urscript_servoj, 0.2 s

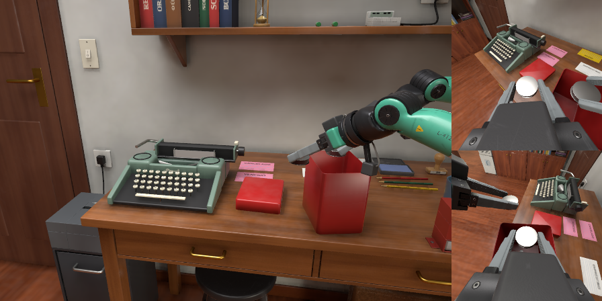R joints -37 -32 133 -14 -51 17, 260 -60 211, 72 31 -62, 40 -92 0, 46. L joints -24 -18 124 3 -51 -4, 335 38 213, 72 -37 -58, -46 -89 0, 47. Torso joints 386. Base. Camera 205 765 497, 38 -85 -36, -92 -40 -1
servoj([-0.6446, -0.5556, 2.3268, -0.2373, -0.8901, 0.2957]) # right
rq_move(107) # right
servoj([-0.4233, -0.3131, 2.1559, 0.0529, -0.8926, -0.0631]) # left
rq_move(104) # left
set_torso([0.386])
set_base([0.000, 0.000, 0.0000])

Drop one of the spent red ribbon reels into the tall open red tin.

servoj([-0.6349, -0.5503, 2.2144, -0.2510, -0.7832, 0.3181]) # right
rq_move(138) # right
rq_move(136) # left
